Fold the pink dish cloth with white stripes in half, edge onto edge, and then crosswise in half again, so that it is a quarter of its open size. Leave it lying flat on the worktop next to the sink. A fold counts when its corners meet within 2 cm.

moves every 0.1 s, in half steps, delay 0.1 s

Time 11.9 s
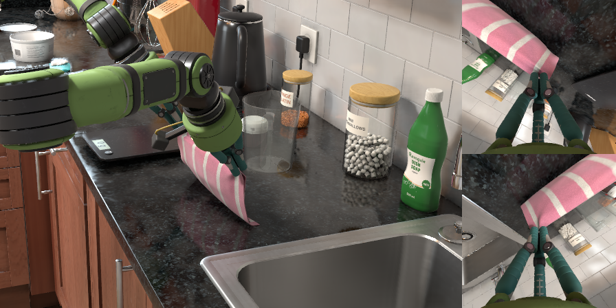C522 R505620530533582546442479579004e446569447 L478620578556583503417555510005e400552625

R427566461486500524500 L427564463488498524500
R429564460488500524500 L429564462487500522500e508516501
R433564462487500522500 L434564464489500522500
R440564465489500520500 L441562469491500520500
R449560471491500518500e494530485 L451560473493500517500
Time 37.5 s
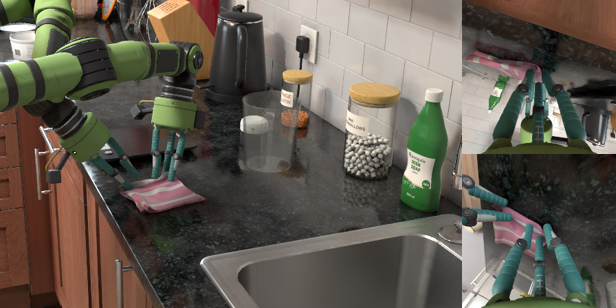C522 R472644578487593467504534594023e444581537 L455644569564576513429551549023e409563620

Re507520491
hold
R500500500e502522498 L500500500e500500500
R503478506e492506513 L496492499
R508452513 L491480497
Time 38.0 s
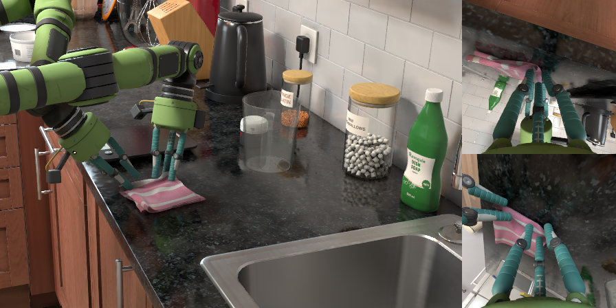C522 R472644578487593467504534594024e445585536 L455644569563576513429551549023e409563620

R514432514 L487468496
R516428510504500497500e437480562 L485462496
R520436497e464478530 L485464496
R528448482506500497500e528470473 L489472496
R532456469506500497500e563468436 L493476495
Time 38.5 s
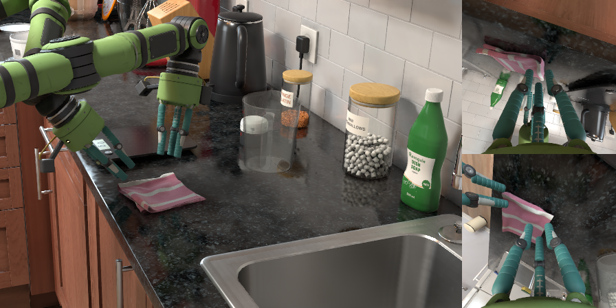C522 R475631580488594468504533594024e436582546 L452638568563576513429551549024e407559620

R536460460508500497500e571466420 L493478495
R542456443510500496500e570466404 L486472500499500504500
R547454426512500496500e568460388 L477468506499500506500
R547460412512500496500e558454376 L472466514498500510500
R544470406512500496500 L469468519498500510500
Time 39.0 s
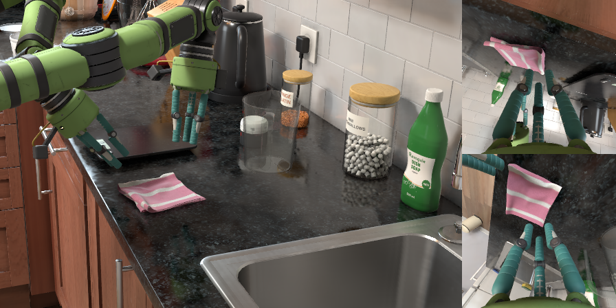C522 R484620569491596474505527596024e450574526 L449631568562577513428550548024e404554621

R540478407514500496500 L470468527498500510500
R539480409514500496500 L470470531498500512500
R539482409514500496500 L474470530498498512500
R541486409512500496500 L476472528498498512500
R541488409512502496500 L478474528498500512500
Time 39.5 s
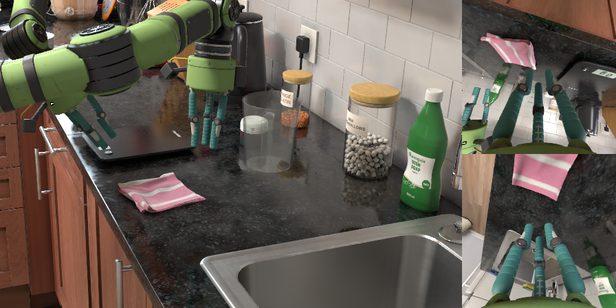C522 R493615548494599484505516598024e459567499 L443624573555583511424544547024e395549629

R539492413512500496500 L480476527498500512500
R534494422510500496500 L484478527498500510500
R528498433508500499500 L485482523499500508500
R518498457 L492488513499500506500
R509500478502500500500
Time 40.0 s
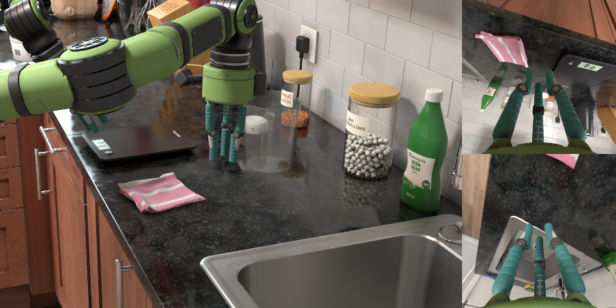C522 R502613529497600492506508600024e459568481 L438619579548587510420538547024e387548636

hold
hold
hold
hold
hold
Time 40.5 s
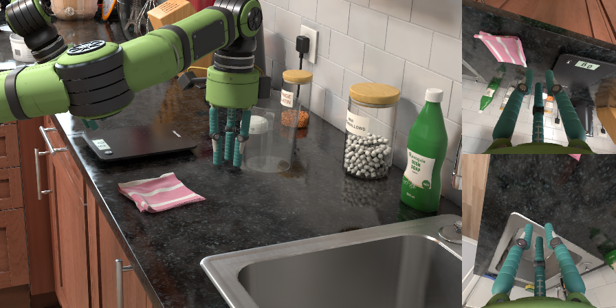C522 R503613527497600493506507600024e459568479 L438618580546588509420537547024e386548637

hold
hold
hold
hold
hold
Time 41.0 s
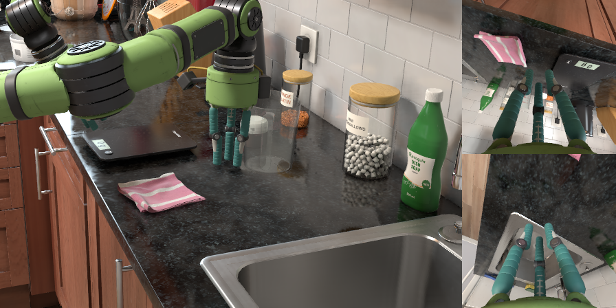C522 R503613527497600493506507600024e459568479 L438618580546588509420537547024e387548637

done
